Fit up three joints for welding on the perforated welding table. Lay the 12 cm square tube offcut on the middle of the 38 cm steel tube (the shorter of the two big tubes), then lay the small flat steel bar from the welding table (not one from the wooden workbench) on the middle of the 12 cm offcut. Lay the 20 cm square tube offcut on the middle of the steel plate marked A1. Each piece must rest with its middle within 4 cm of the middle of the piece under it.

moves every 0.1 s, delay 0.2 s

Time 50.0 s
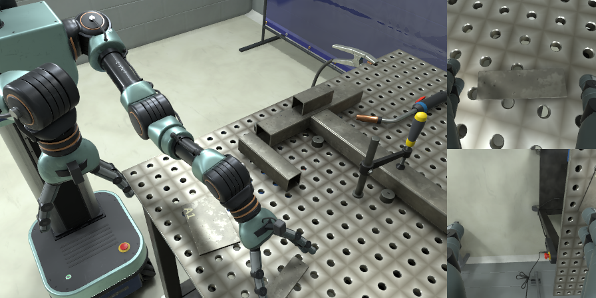C543 R437626356501600502582499557126t500425646i512574647m488574647e373588394 L530676348552573456433503426126t500576646i512426647m488426646e453644438

L498508501
L499505502
L499504502
L498502502
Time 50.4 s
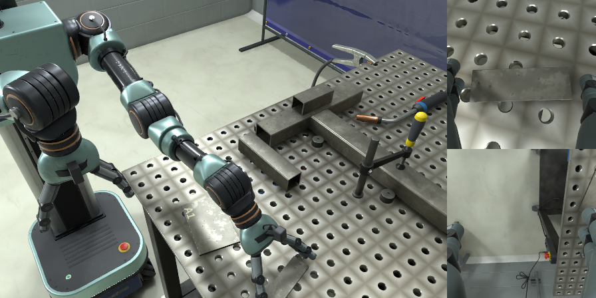C543 R437626356501600502582499557126t500425646i512574647m488574647e373588394 L530680347552573455433503426126t500576646i512426647m488426646e453643437

hold
hold
hold
L498500502t500495500i500504500m500505500
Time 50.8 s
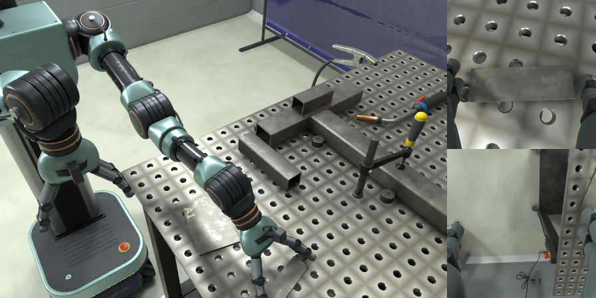C543 R437626356501600502582499557126t500425646i512574647m488574647e373588394 L530681347553573455433503426126t500575646i512426647m488426646e453644438

Lt500489500i500509500m500509500
Lt500496501i500503501m500503501
L499500502500500500500t500491504i500504502m500505503
L500500503t500486505i500506503m500509504
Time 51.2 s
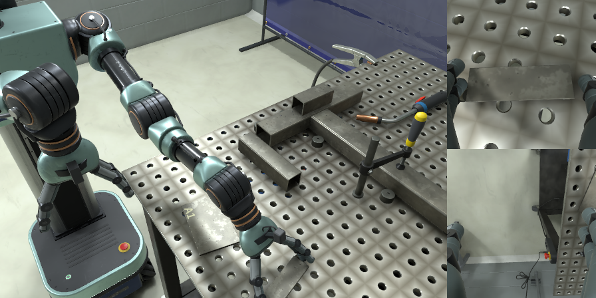C543 R437626356501600502582499557126t500425646i512574647m488574647e373588394 L530681347552572455433503426124t500573645i512432647m488430646e453644437

hold
Lt500487504
hold
hold
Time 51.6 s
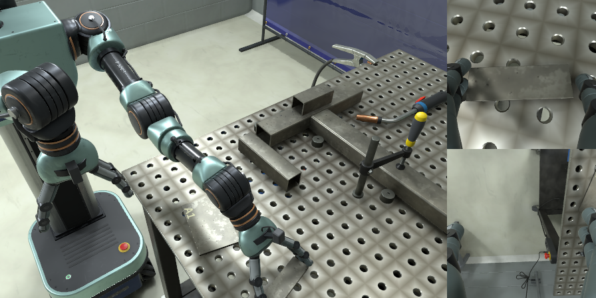C543 R437626356501600502582498557126t500425646i512574647m488574647e373588394 L529680347552572455433503426119t500571647i512437650m488432648e453644437

hold
hold
hold
L501500504
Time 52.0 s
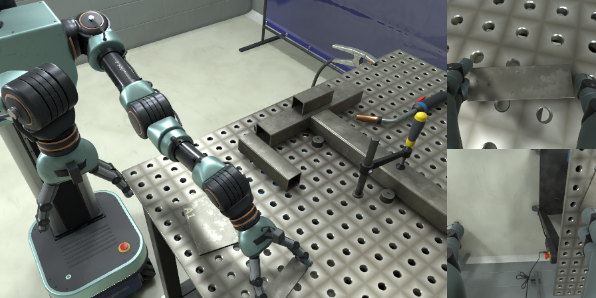C543 R437626356501600502582498557126t500425646i512574647m488574647e373588394 L529680347552572455433503426119t500571647i512438650m488432648e453644437

L501499504
L501499503
hold
hold
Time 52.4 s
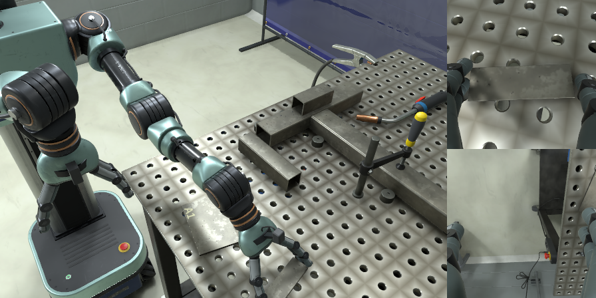C543 R437626356501600502582498557126t500425646i512574647m488574647e373588394 L529680347552573455433503426118t500570647i512438650m488433648e453644437

hold
L501498503
hold
L501497503
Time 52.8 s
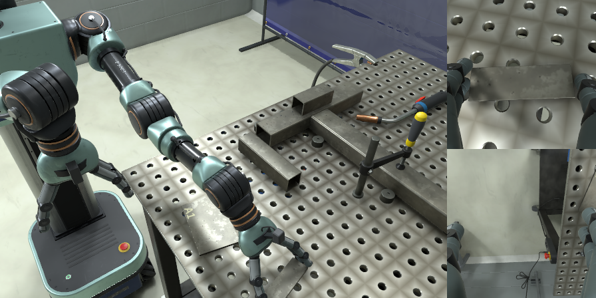C543 R437626356501600502582498557126t500425646i512574647m488574647e373588394 L529680347552573455433503426118t500570647i512438650m488433649e453643437

Lt500489502i500502500m500506501
Li500503500m500508501
L498497502m500510502
L498496502t500491501i500503500m500512502
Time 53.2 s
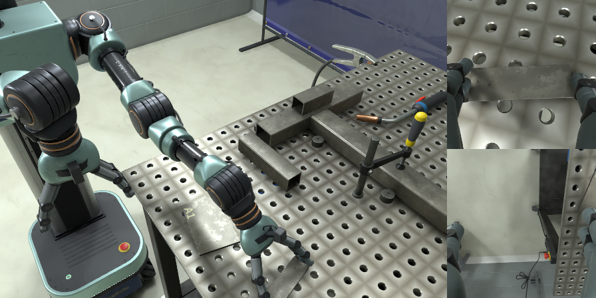C543 R437626356501600502582499557126t500425646i512574647m488574647e373588394 L530680347552573455433502426112t500565648i512440650m488433648e453643438

R497499502 Lm500513502
L498495502t500491501m500514502
L497494502t500490501i500502499
L497495503t500491500
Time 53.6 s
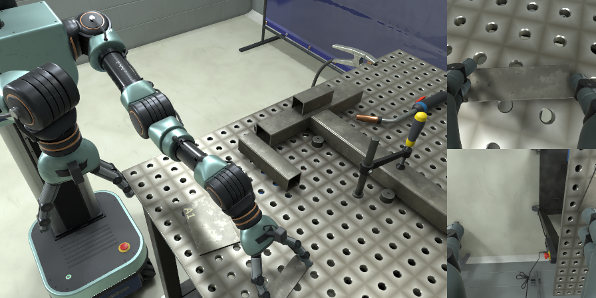C543 R437626356501600502582499557126t500425646i512574647m488574647e373589394 L530679347552572455433502426108t500564648i512443650m488435648e453643438

L497497502t500494500i500502499m500505500
L498495501t500494499i500503499m500504499
L498493500
L497492501t500498500i500501500m500503500
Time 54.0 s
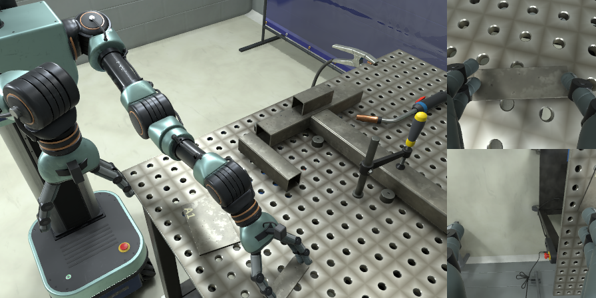C543 R437626356501600502582499557126t500425646i512574647m488574647e373589394 L530678348552573455433503426091t500553648i512446649m488444649e453644438

L497493503t500511498i500492498m500492498
R496500502 Lm500492498
hold
Lt500504499
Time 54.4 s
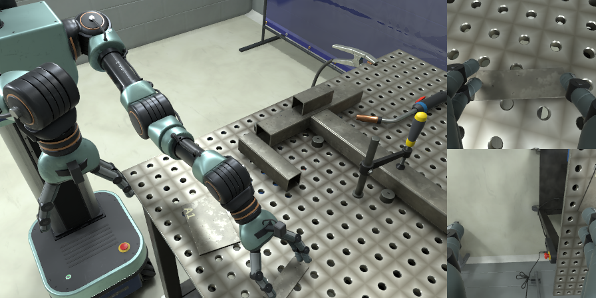C543 R437626356501600502582499557126t500425646i512574647m488574647e373589394 L530676348552572455433502426100t500559647i512442648m488442648e453644438

hold
Lt500487500i500506500m500507500
L498499502i500511500m500512500
Lt500489499i500511500m500512500
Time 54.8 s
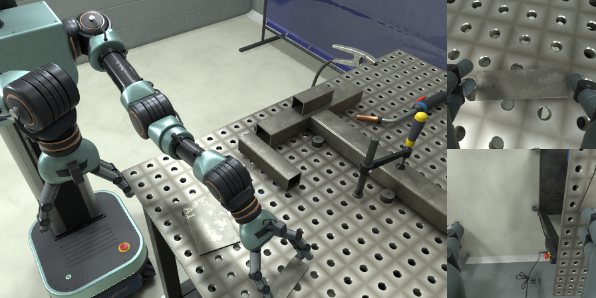C543 R437626356501600502582499557126t500425646i512574647m488574647e373588394 L530676348552573455433502426102t500559646i512440647m488441647e453644438

R497500502 L498500501501500499500i500511500m500512500
L499499501t500498500i500504500m500505500
L498499501501501499500t500497500i500504500m500505500
L498500502t500503500i500501500m500502500
